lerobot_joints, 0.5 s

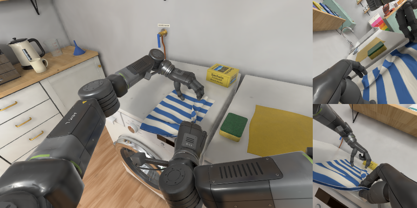R joints 105 -10 -110 110 -164 94 -55, 435 198 27, 53 32 -78, 80 11 59, 0, tips 14 39 125, 24 50 126, 7 51 126, -10 43 56, -22 42 51. L joints 92 40 -79 40 141 -85 -90, 626 265 31, 6 -39 -92, -5 92 -39, 64, tips 15 -6 124, 23 -85 125, 6 -85 125, -10 -40 66, -21 -39 60. Torso joints 182. Head 36 32. Camera 149 56 425, 59 50 -63, 58 -81 -10
{"right_j1.pos": 104.6, "right_j2.pos": -10.3, "right_j3.pos": -109.5, "right_j4.pos": 110.4, "right_j5.pos": -163.9, "right_j6.pos": 93.8, "right_j7.pos": -55.2, "right_grip.pos": 0, "right_thumb_x.pos": 14.4, "right_thumb_y.pos": 38.9, "right_thumb_z.pos": 125.5, "right_index_x.pos": 23.7, "right_index_y.pos": 49.9, "right_index_z.pos": 125.6, "right_middle_x.pos": 7.3, "right_middle_y.pos": 50.6, "right_middle_z.pos": 126.1, "right_ring_x.pos": -10.2, "right_ring_y.pos": 43.1, "right_ring_z.pos": 56.0, "right_little_x.pos": -21.9, "right_little_y.pos": 41.5, "right_little_z.pos": 50.5, "left_j1.pos": 92.3, "left_j2.pos": 39.6, "left_j3.pos": -78.9, "left_j4.pos": 40.3, "left_j5.pos": 141.3, "left_j6.pos": -85.4, "left_j7.pos": -89.7, "left_grip.pos": 67, "left_thumb_x.pos": 14.9, "left_thumb_y.pos": -5.8, "left_thumb_z.pos": 123.7, "left_index_x.pos": 23.5, "left_index_y.pos": -84.7, "left_index_z.pos": 125.0, "left_middle_x.pos": 6.4, "left_middle_y.pos": -84.9, "left_middle_z.pos": 125.1, "left_ring_x.pos": -9.6, "left_ring_y.pos": -40.4, "left_ring_z.pos": 66.3, "left_little_x.pos": -21.2, "left_little_y.pos": -39.1, "left_little_z.pos": 59.8, "t1.pos": 182.3, "pan.pos": 36.3, "tilt.pos": 31.7}

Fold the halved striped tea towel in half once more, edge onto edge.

{"right_j1.pos": 104.6, "right_j2.pos": -10.3, "right_j3.pos": -109.5, "right_j4.pos": 110.4, "right_j5.pos": -163.8, "right_j6.pos": 93.8, "right_j7.pos": -55.2, "right_grip.pos": 0, "right_thumb_x.pos": 16.7, "right_thumb_y.pos": 60.9, "right_thumb_z.pos": 116.9, "right_index_x.pos": 20.7, "right_index_y.pos": 39.8, "right_index_z.pos": 121.9, "right_middle_x.pos": 5.5, "right_middle_y.pos": 41.3, "right_middle_z.pos": 121.2, "right_ring_x.pos": -10.4, "right_ring_y.pos": 43.3, "right_ring_z.pos": 55.9, "right_little_x.pos": -21.5, "right_little_y.pos": 41.5, "right_little_z.pos": 50.4, "left_j1.pos": 96.3, "left_j2.pos": 39.3, "left_j3.pos": -84.0, "left_j4.pos": 48.0, "left_j5.pos": 131.5, "left_j6.pos": -80.7, "left_j7.pos": -82.1, "left_grip.pos": 90, "left_thumb_x.pos": 16.0, "left_thumb_y.pos": 8.7, "left_thumb_z.pos": 123.2, "left_index_x.pos": 23.5, "left_index_y.pos": -93.3, "left_index_z.pos": 125.0, "left_middle_x.pos": 6.4, "left_middle_y.pos": -93.1, "left_middle_z.pos": 125.1, "left_ring_x.pos": -9.6, "left_ring_y.pos": -40.4, "left_ring_z.pos": 66.7, "left_little_x.pos": -20.9, "left_little_y.pos": -39.1, "left_little_z.pos": 60.1, "t1.pos": 182.2, "pan.pos": 36.2, "tilt.pos": 31.7}
